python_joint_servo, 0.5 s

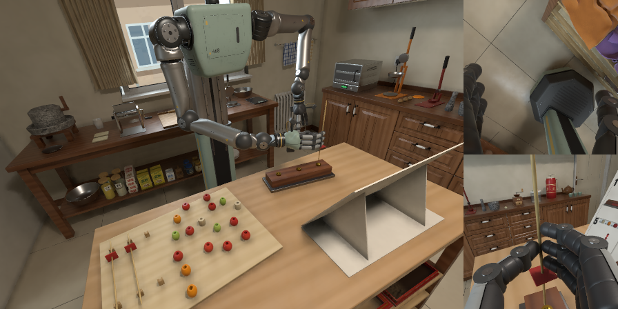R joints 3 2 -30 82 -27 7 91, 535 158 1024, 56 83 -1, 83 -56 0, 1, tips 0 -10 145, 23 9 147, 0 8 147, -23 8 147. L joints 59 93 -129 122 -12 -30 -146, 207 441 885, 17 2 -99, 49 -87 7, 126, tips 0 76 145, 23 -74 147, 0 -74 147, -23 -74 147. Torso joints 929. Base. Camera 1011 -546 1431, -75 44 -50, 55 83 -9
right.servo_j([0.060, 0.039, -0.519, 1.425, -0.463, 0.127, 1.580])
right.gripper.move(0.001)
right.move_thumb(0.000, -0.010, 0.145)
right.move_index(0.023, 0.009, 0.147)
right.move_middle(0.000, 0.008, 0.147)
right.move_ring(-0.023, 0.008, 0.147)
left.servo_j([1.037, 1.629, -2.252, 2.130, -0.217, -0.529, -2.550])
left.gripper.move(0.126)
left.move_thumb(0.000, 0.076, 0.145)
left.move_index(0.023, -0.074, 0.147)
left.move_middle(0.000, -0.074, 0.147)
left.move_ring(-0.023, -0.074, 0.147)
torso.move(0.929)
base.move(0.000, 0.000, 0.000)

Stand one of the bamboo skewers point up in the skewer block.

right.servo_j([0.070, 0.038, -0.525, 1.380, -0.459, 0.161, 1.556])
right.gripper.move(0.000)
right.move_thumb(0.000, -0.006, 0.144)
right.move_index(0.023, 0.006, 0.146)
right.move_middle(0.000, 0.006, 0.146)
right.move_ring(-0.023, 0.006, 0.146)
